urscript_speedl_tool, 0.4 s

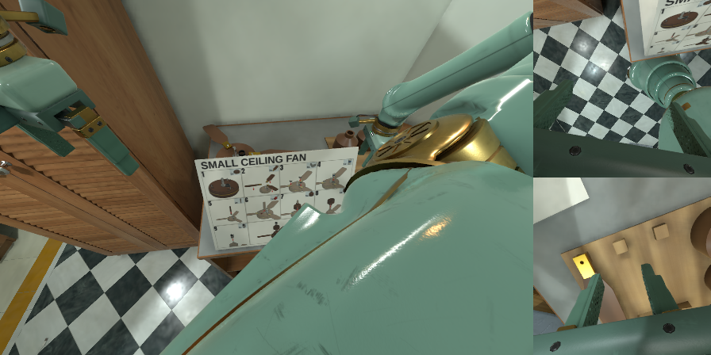R 333 455 407, 0 100 1, 4 -1 100, 45. L -248 188 173, 0 100 0, 96 0 -29, 110. Base. Head -46 54. Camera 1396, 0 81 58, 100 0 0

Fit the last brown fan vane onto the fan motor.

speedl(in_tool([-0.043, -0.159, 0.063, 0.01, 0.01, -0.24]), a=5) # right
rq_move(150) # right
speedl(in_tool([0.000, 0.000, 0.000, 0.00, 0.00, 0.00]), a=5) # left
rq_move(0) # left
set_base([0.000, 0.000, 0.000])
set_head([0.00, 0.00])
